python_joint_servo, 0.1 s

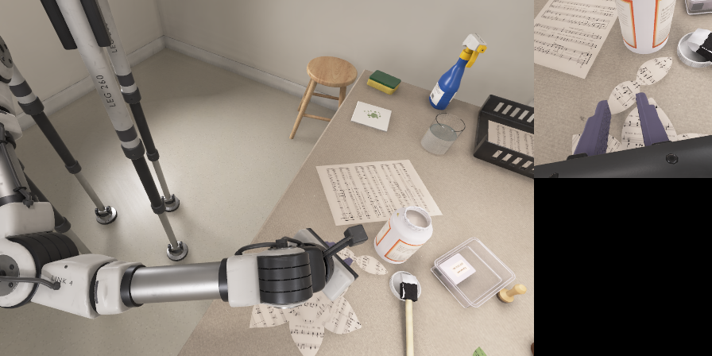R joints -8 61 -66 77 -96 67 -42, 616 559 807, -28 66 -69, 92 40 1, 30. Torso joints 581. Camera 797 329 1324, -59 22 -77, 28 96 6
arm.servo_j([-0.141, 1.064, -1.157, 1.336, -1.669, 1.171, -0.733])
arm.gripper.move(0.030)
torso.move(0.581)

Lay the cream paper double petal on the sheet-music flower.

arm.servo_j([-0.190, 1.058, -1.167, 1.296, -1.684, 1.132, -0.733])
